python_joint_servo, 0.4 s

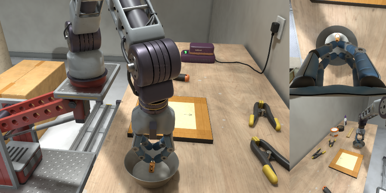R joints 58 42 82 5 65 -66, 620 -507 69, -1 18 -98, 100 8 1, 0, tips 18 -8 146, 18 7 146, -18 10 147, -18 -10 147. Torso joints 405. Camera 659 -970 478, -11 87 -48, 99 12 0
arm.servo_j([1.020, 0.733, 1.429, 0.096, 1.143, -1.153])
arm.gripper.move(0.000)
arm.move_thumb(0.018, -0.008, 0.146)
arm.move_index(0.018, 0.007, 0.146)
arm.move_middle(-0.018, 0.010, 0.147)
arm.move_ring(-0.018, -0.010, 0.147)
torso.move(0.405)

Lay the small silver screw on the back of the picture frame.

arm.servo_j([0.910, 0.606, 1.626, 0.126, 1.068, -1.049])
arm.move_thumb(0.018, -0.007, 0.146)
arm.move_index(0.018, 0.006, 0.146)
arm.move_middle(-0.018, 0.008, 0.146)
arm.move_ring(-0.018, -0.007, 0.146)
